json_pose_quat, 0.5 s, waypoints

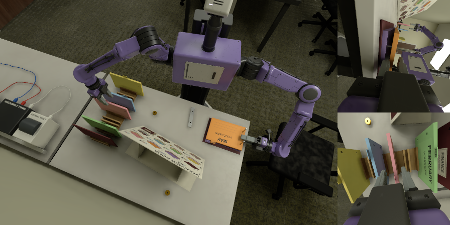R 349 -484 189, 4 26 -97, 98 -18 0, 42. L 369 300 37, -16 -98 -8, -1 -8 100, 24. Base. Camera 775 -68 1048, -43 -8 -90, -19 98 1
{"right": {"position": [0.349, -0.484, 0.189], "rotation": [0.086, -0.760, -0.636, -0.100], "gripper": 0.042}, "left": {"position": [0.369, 0.300, 0.037], "rotation": [0.677, 0.732, -0.059, -0.054], "gripper": 0.024}, "base": [0.000, 0.000, 0.000]}

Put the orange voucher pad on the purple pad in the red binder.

{"right": {"position": [0.349, -0.484, 0.188]}, "left": {"position": [0.368, 0.299, 0.037], "rotation": [0.679, 0.730, -0.059, -0.053], "gripper": 0.014}}
